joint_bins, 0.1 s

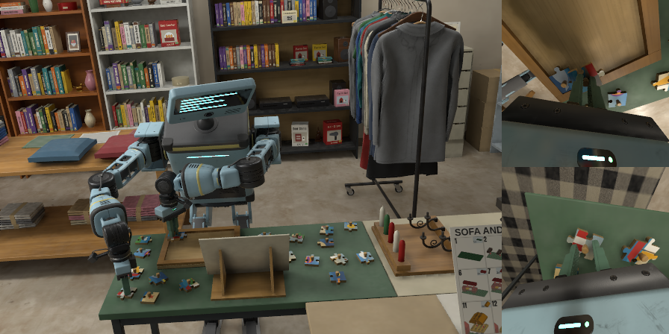R joints 115 25 -90 53 -93 84 -83, 670 -250 22, 0 0 -100, -93 -37 1, 26. L joints 123 -8 -95 90 -90 85 -32, 390 -132 66, 1 0 -100, 76 -64 1, 11. Torso joints 330. Base. Camera 1976 233 962, -93 -3 -38, -1 100 -6

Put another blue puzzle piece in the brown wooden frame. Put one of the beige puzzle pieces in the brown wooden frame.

128 128 128 128 128 128 128 61 126 129 127 128 127 126 130 0 128 128 128 128
